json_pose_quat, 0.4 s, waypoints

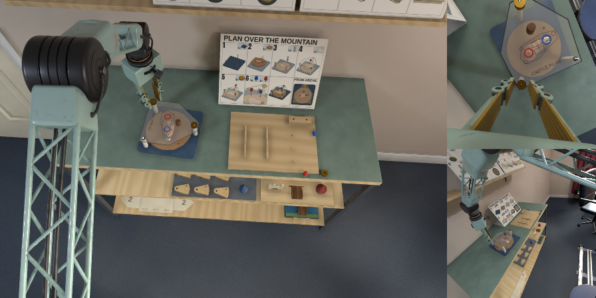R 995 32 917, 0 0 -100, -78 62 0, 43. Base. Camera 219 -289 2021, 46 2 -89, 6 -100 1
{"arm": {"position": [0.995, 0.032, 0.917], "rotation": [0.000, 0.435, -0.900, -0.002], "gripper": 0.043}, "base": [0.000, 0.000, 0.000]}

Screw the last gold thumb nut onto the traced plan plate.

{"arm": {"position": [0.989, 0.017, 0.944], "rotation": [-0.014, 0.499, -0.867, 0.007]}}
